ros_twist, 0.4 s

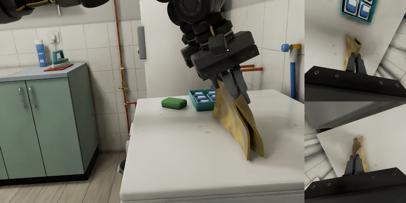R 763 -92 119, 38 -1 -93, -93 0 -38, 5. L 762 79 117, 37 1 -93, 93 0 37, 5. Camera 594 -564 266, -2 96 -28, 100 0 -7

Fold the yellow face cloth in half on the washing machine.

right_twist: {linear: {x: -0.120, y: 0.000, z: -0.041}, angular: {x: 0.02, y: -0.31, z: 0.00}}
right_gripper: {position: 0.000}
left_twist: {linear: {x: -0.120, y: -0.001, z: -0.041}, angular: {x: 0.00, y: -0.29, z: 0.01}}
left_gripper: {position: 0.004}
